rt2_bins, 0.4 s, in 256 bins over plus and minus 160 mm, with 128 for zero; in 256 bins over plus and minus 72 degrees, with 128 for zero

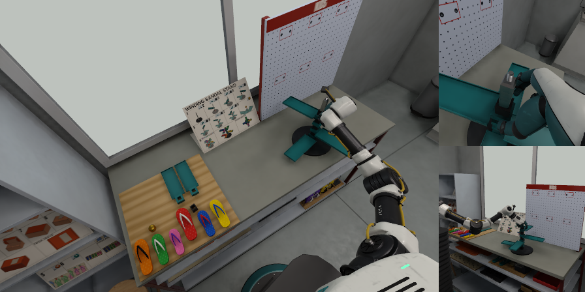R 482 -710 236, 46 1 -89, 1 -100 0, 55, tips 15 11 124, 24 81 126, 7 81 126, -10 42 60, -22 40 54. Base. Camera 167 105 1025, 53 -31 -79, -63 -76 -12

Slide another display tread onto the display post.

0 124 129 137 128 131 128 110 128 128 128 128 128 128 128 128 128 128 128 131 129 128 132 128 128 128
